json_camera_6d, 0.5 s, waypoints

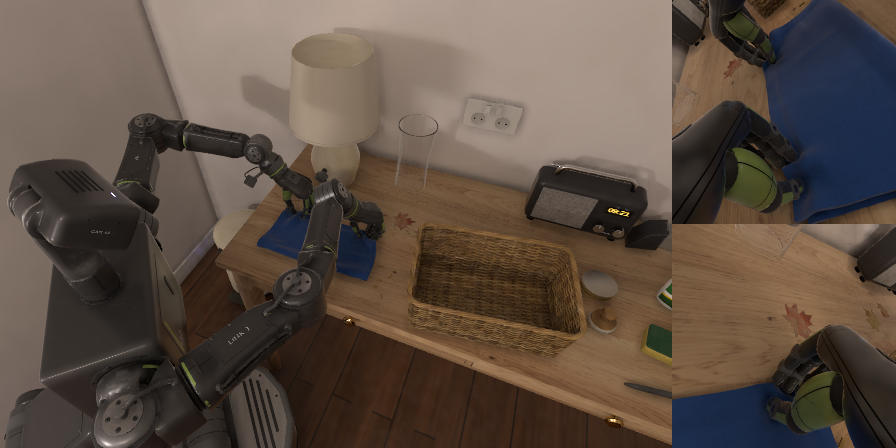R 81 21 1129, 3 68 73, 90 -33 27, 13, tips 15 31 124, 21 60 125, 4 58 125, -12 58 122, -28 60 109. L -106 -36 1189, 4 69 72, -95 -19 23, 17, tips 14 -26 125, 21 -58 126, 4 -58 125, -13 -58 122, -28 -60 109. Camera 863, -3 -68 -73
{"right": {"position": [0.081, 0.021, 1.129], "rotation": [-0.426, -0.654, 0.625, 0.904, -0.328, 0.272], "gripper": 0.013, "thumb": [0.015, 0.031, 0.124], "index": [0.021, 0.060, 0.125], "middle": [0.004, 0.058, 0.125], "ring": [-0.012, 0.058, 0.122], "little": [-0.028, 0.060, 0.109]}, "left": {"position": [-0.106, -0.036, 1.189], "rotation": [-0.295, 0.697, -0.654, -0.955, -0.186, 0.231], "gripper": 0.017, "thumb": [0.014, -0.026, 0.125], "index": [0.021, -0.058, 0.126], "middle": [0.004, -0.058, 0.125], "ring": [-0.013, -0.058, 0.122], "little": [-0.028, -0.060, 0.109]}}

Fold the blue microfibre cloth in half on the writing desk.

{"right": {"position": [0.077, 0.025, 1.131], "rotation": [-0.425, -0.653, 0.627, 0.905, -0.328, 0.272], "gripper": 0.000, "thumb": [0.015, 0.040, 0.125], "index": [0.021, 0.050, 0.126], "middle": [0.004, 0.049, 0.126], "ring": [-0.012, 0.047, 0.121], "little": [-0.028, 0.051, 0.109]}, "left": {"position": [-0.100, -0.032, 1.192], "rotation": [-0.294, 0.695, -0.656, -0.955, -0.185, 0.232], "gripper": 0.000, "thumb": [0.015, -0.028, 0.125], "index": [0.021, -0.047, 0.125], "middle": [0.004, -0.047, 0.126], "ring": [-0.013, -0.048, 0.122], "little": [-0.028, -0.051, 0.109]}}
